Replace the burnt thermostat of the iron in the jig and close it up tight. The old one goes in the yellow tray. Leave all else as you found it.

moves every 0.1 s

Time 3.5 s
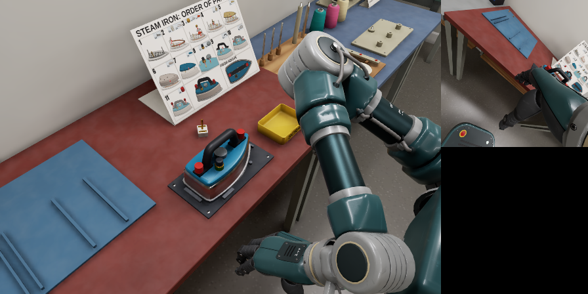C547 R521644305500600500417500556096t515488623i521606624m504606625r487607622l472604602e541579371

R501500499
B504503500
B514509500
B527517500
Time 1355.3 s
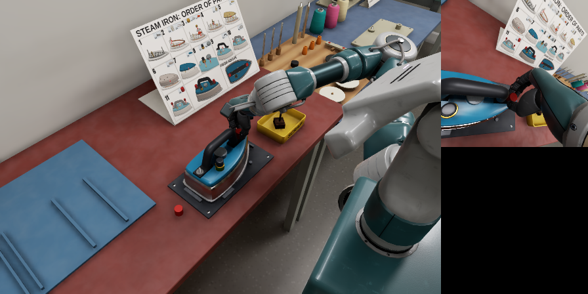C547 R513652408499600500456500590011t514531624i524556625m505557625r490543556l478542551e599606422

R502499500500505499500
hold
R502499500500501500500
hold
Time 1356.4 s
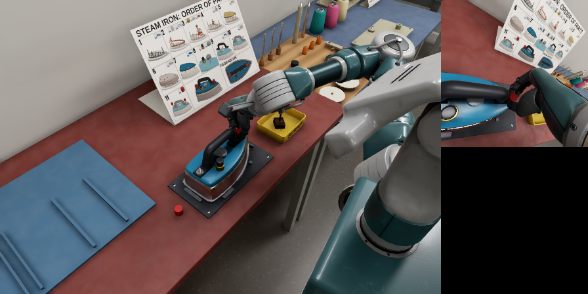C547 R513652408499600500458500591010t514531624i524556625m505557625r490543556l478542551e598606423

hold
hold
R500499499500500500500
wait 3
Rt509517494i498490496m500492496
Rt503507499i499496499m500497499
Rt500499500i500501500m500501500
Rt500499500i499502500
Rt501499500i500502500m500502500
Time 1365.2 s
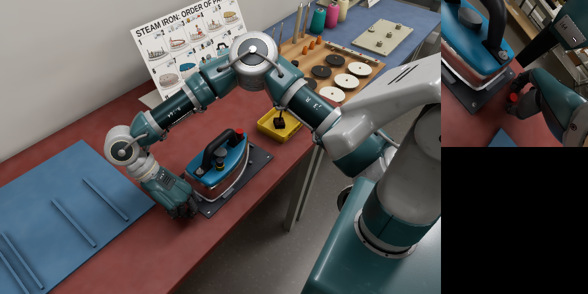C547 R475672362500600500593500462034t515522624i524571625m506571625r490540566l479539560e518593398

hold
hold
Rt500503500i500497500m500497500
Rt500505500i500495500m500495500
Rt500505500i500495500m500495500
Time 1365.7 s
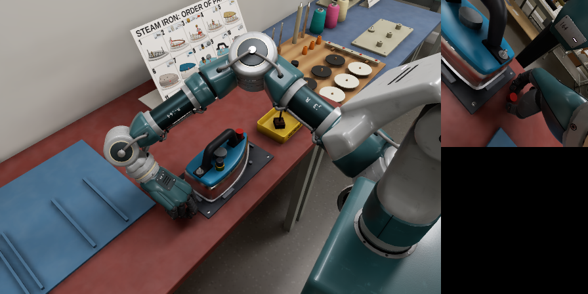C547 R475672362500600500593500463027t515526624i524568625m506567625r490540566l479539560e518593397

Rt500505500i500495500m500495500
Rt500505500i500495500m500495500
Rt500504500i500495500m500495500
Rt500504500i500495500m500495500
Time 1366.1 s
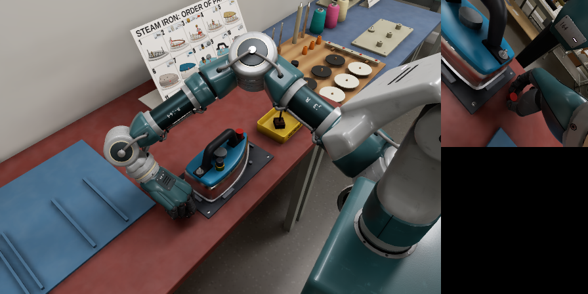C547 R475672362500600500593500463016t515530625i524561625m506562626r490540566l479539560e518593397

Rt499500500i500495500m500499500
Ri500495500
Ri500494500
Rt501506498i499499499m500497499
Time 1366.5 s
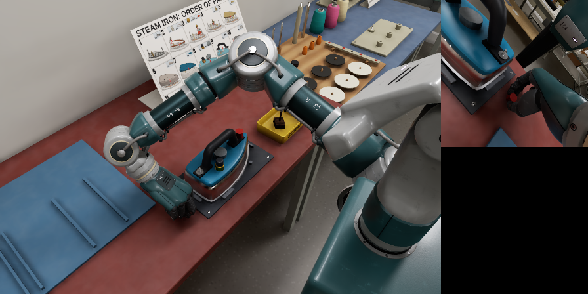C547 R475672362500600500593500463015t514529625i525557626m506561625r490540566l479539560e518593398

Rt502512497i499498498m500495498r500500497l500500498
Rt502513497i499498498
Rt501510497i499496498r500500497l501500497
Rt501509498i499495499m499495498r500500497
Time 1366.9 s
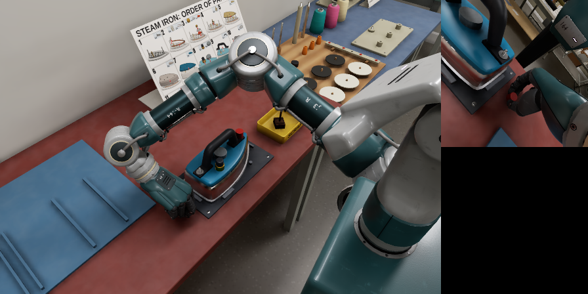C547 R475672362500600500593500463013t515532624i524559625m507561625r490540563l479539557e518593398

Rr500500497l501500498
Rr500500497l500500498
R501499499
R501496499r500501497l500500498
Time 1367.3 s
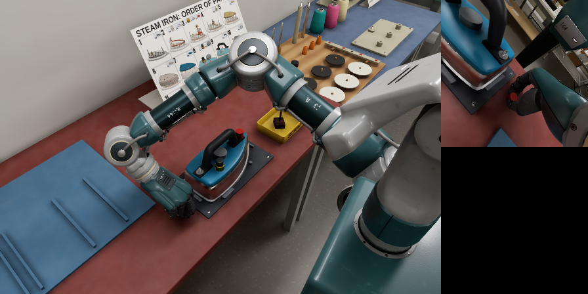C547 R475672362500600500593500463012t515532624i524558626m506561625r490540560l479539555e518593398

R501492499
R500486498r500501497l500501498
R500481498
R500476499
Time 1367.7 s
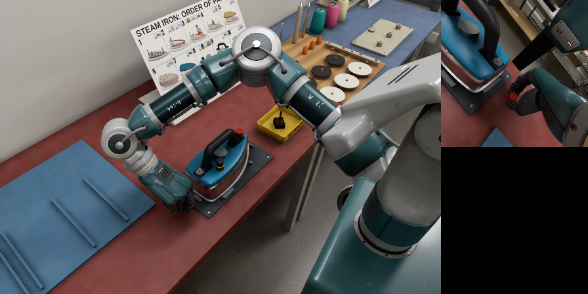C547 R475665362500600500593500463012t515532624i524558626m506561625r490541557l479540552e519590398

R500474499r500501499l500501499
R500473499
R501473499
R501472500
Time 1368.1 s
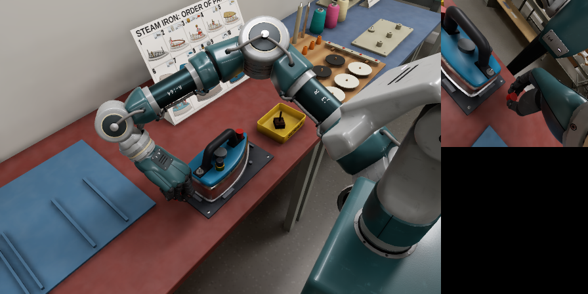C547 R475653362500600500593500463012t515532624i524558626m506561625r490542556l478541551e521585397

R502474502
R506477506
R510481511
R515487516
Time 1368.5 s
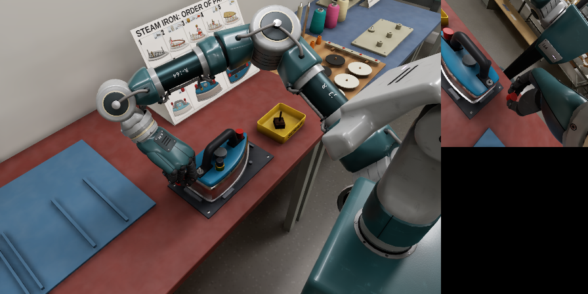C547 R478644366500600500593500463012t515532624i524558626m506561625r490542556l478541551e526581399

R517494519500501500500
R517498521
R517500520
R515503516
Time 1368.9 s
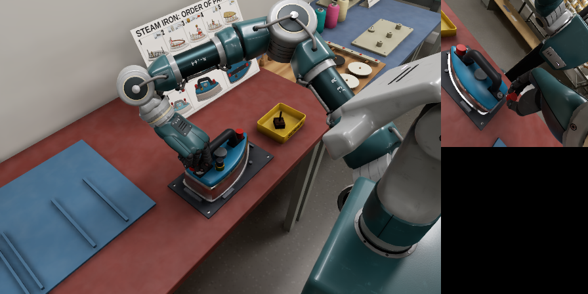C547 R485643375499600500592501462012t515532624i524558626m506561625r490542556l478541551e534580405

R511506511
R505508506
R501508501
R500505499t500508498i498494498r499501499
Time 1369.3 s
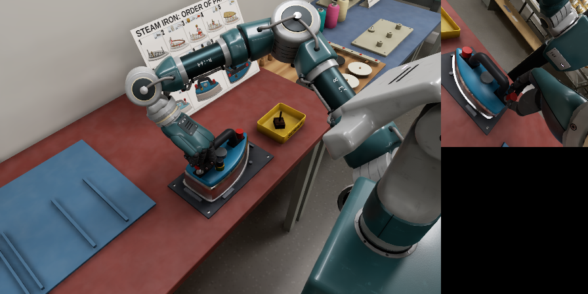C547 R487647378500600500592500462012t515532624i524558626m506561625r490542556l478541551e537582408

hold
hold
hold
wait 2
R501498499
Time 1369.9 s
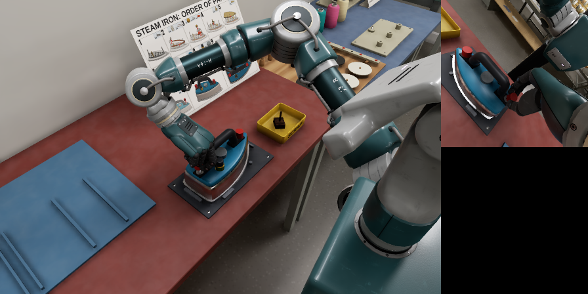C547 R487647378500600500592500462013t514532625i523558626m506561625r490543556l478541551e537582408

hold
hold
R500500498
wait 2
R501500498
R501501498
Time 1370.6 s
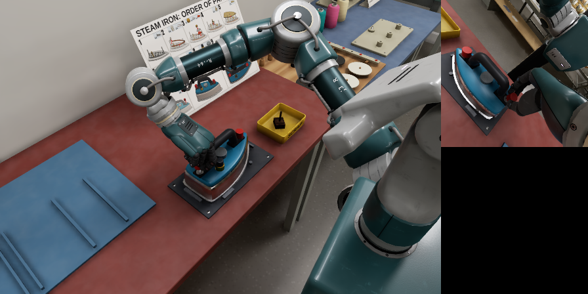C547 R487647378500600500592500462013t514532625i523558626m506561625r490543556l478541551e537582408

R501501498
R501502498
hold
R501501499
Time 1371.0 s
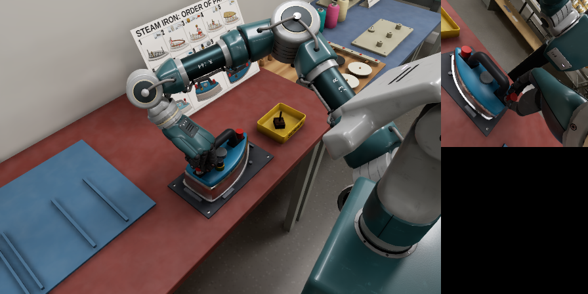C547 R488647378500600500592500462013t514532625i523558626m506561625r490543556l478541551e537582408

R501501499
R500502499e499498499
R500502498
R500501498t500506499i500497499
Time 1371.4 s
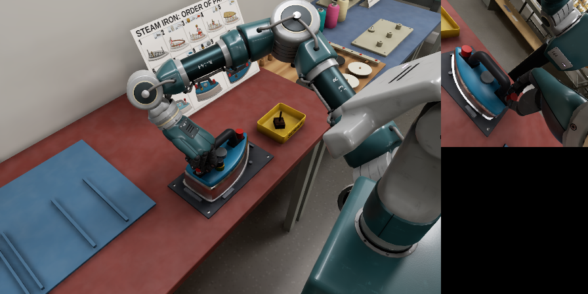C547 R488648378500600500592500462010t514533624i523556625m506559625r489543555l478541551e537581408

R501502499t500507498i500496499r500500501
R500502499t500508498m500496499
Rt501509498
Rt502508498m500495499
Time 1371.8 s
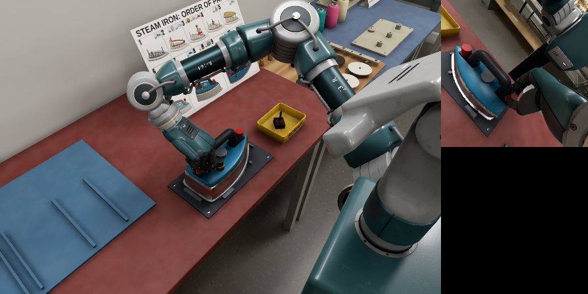C547 R488649378500600500592500462007t514535624i523555625m506559625r489543556l478541551e537582408

Rt502507498m500495498r500500499
Rt501507498i499496499m500494498
hold
hold
